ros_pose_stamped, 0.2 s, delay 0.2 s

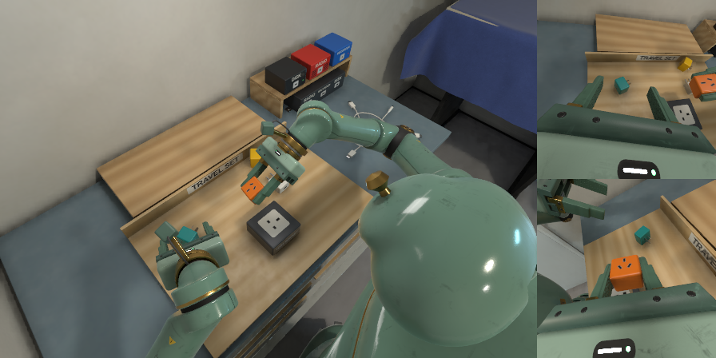R 479 -94 161, 19 79 -58, 95 -31 -11, 43. L 502 83 179, 74 -35 -58, -42 -91 0, 77. Base. Camera 207 201 737, 37 -48 -80, -78 -62 1
right_pose: {position: {x: 0.4786, y: -0.0937, z: 0.1615}, orientation: {x: -0.732, y: -0.501, z: -0.343, w: 0.307}}
right_gripper: {position: 0.0433}
left_pose: {position: {x: 0.5023, y: 0.0833, z: 0.1794}, orientation: {x: 0.866, y: -0.192, z: 0.450, w: 0.099}}
left_gripper: {position: 0.0770}
base: {forward: 0.0000, left: 0.0000, turn_left: 0.000}

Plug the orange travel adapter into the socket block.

right_pose: {position: {x: 0.4464, y: -0.0983, z: 0.1508}, orientation: {x: -0.659, y: -0.509, z: -0.416, w: 0.366}}
right_gripper: {position: 0.0337}
left_pose: {position: {x: 0.5024, y: 0.0834, z: 0.1793}, orientation: {x: 0.866, y: -0.192, z: 0.450, w: 0.099}}
base: {forward: 0.0002, left: -0.0001, turn_left: 0.000}
